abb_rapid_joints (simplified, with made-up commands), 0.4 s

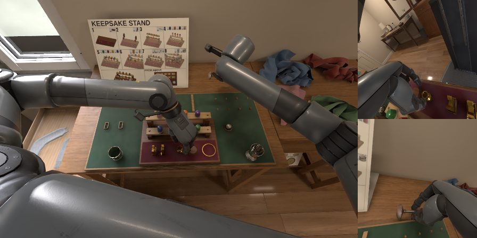R joints 55 29 -60 83 31 -72 83, 683 -23 128, -1 20 -98, 96 -27 -7, 0, tips 15 36 124, 24 54 125, 6 44 67, -13 41 60. L joints 46 64 -67 131 96 -59 -54, 347 65 89, -1 1 -100, 49 87 0, 18, tips 17 -23 123, 26 -69 125, 6 -44 73, -13 -40 66. Torso joints 674. Base. Head 14 58. Camera 117 16 634, 51 13 -85, 24 -97 0
T_ROB_R: MoveAbsJ [54.9,28.8,-59.6,82.7,30.7,-71.7,82.7], v10, fine, tool0;
T_ROB_R: g_MoveTo 0.0;
T_ROB_R: Set_thumb [15.4,36.2,124.1];
T_ROB_R: Set_index [24.0,53.6,125.3];
T_ROB_R: Set_middle [5.6,43.8,66.8];
T_ROB_R: Set_ring [-13.4,41.5,59.6];
T_ROB_L: MoveAbsJ [46.3,64.3,-66.5,130.5,95.6,-59.2,-54.0], v10, fine, tool0;
T_ROB_L: g_MoveTo 17.6;
T_ROB_L: Set_thumb [16.6,-22.5,123.2];
T_ROB_L: Set_index [25.5,-69.3,124.8];
T_ROB_L: Set_middle [5.6,-44.0,73.2];
T_ROB_L: Set_ring [-13.1,-40.2,65.6];
Set_torso [674.0];
Set_base [0.0,0.0,0.0];
Set_head [13.9,58.0];

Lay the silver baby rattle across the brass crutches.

T_ROB_R: MoveAbsJ [50.8,31.0,-61.0,102.4,27.0,-83.5,90.6], v300, fine, tool0;
T_ROB_R: Set_thumb [17.7,43.0,122.5];
T_ROB_R: Set_index [23.1,46.7,122.7];
T_ROB_R: Set_middle [5.6,43.8,66.7];
T_ROB_R: Set_ring [-13.2,41.5,59.5];
T_ROB_L: MoveAbsJ [44.5,77.2,-58.8,133.8,107.9,-61.9,-63.0], v200, fine, tool0;
T_ROB_L: g_MoveTo 36.1;
T_ROB_L: Set_thumb [16.6,-10.1,123.2];
T_ROB_L: Set_index [26.6,-82.2,124.8];
T_ROB_L: Set_middle [5.6,-43.4,74.7];
T_ROB_L: Set_ring [-13.2,-40.2,66.7];
Set_torso [675.1];
